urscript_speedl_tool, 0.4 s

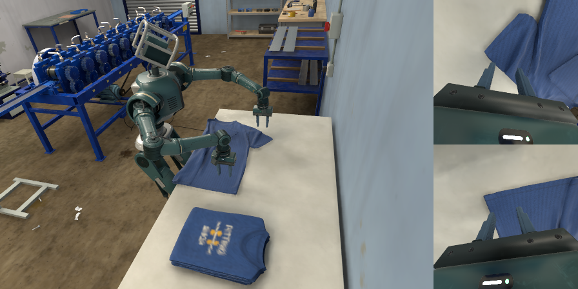R -24 908 1029, 0 100 0, -96 0 27, 45. L 216 911 1458, 1 100 -1, -96 1 27, 44. Base. Camera 1817, -4 58 81, 100 7 0

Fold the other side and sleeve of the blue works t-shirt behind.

speedl(in_tool([0.000, 0.001, 0.002, 0.00, 0.00, 0.00]), a=5) # right
rq_move(152) # right
speedl(in_tool([0.000, 0.000, 0.000, 0.00, 0.00, 0.00]), a=5) # left
rq_move(153) # left
set_base([0.100, 0.000, 0.000])
